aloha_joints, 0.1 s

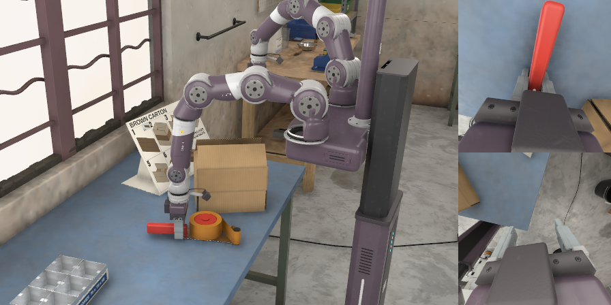R joints 25 25 32 73 0 49 -58, 467 -381 1097, 0 0 -100, 54 -84 0, 80. L joints 20 75 12 85 0 8 4, 424 320 796, 0 0 -100, 42 -91 0, 26. Torso joints 847. Base. Camera -374 1586 1718, 41 -83 -39, -89 -45 2
[0.349, 1.314, 0.210, 1.481, 0.008, 0.135, 0.076, 0.28, 0.444, 0.440, 0.562, 1.274, 0.006, 0.863, -1.021, 0.86, 0.847, 0.000, 0.000, 0.000]

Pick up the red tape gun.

[0.348, 1.312, 0.211, 1.484, 0.002, 0.134, 0.082, 0.00, 0.444, 0.440, 0.562, 1.275, 0.006, 0.863, -1.021, 0.86, 0.847, 0.000, 0.000, 0.000]
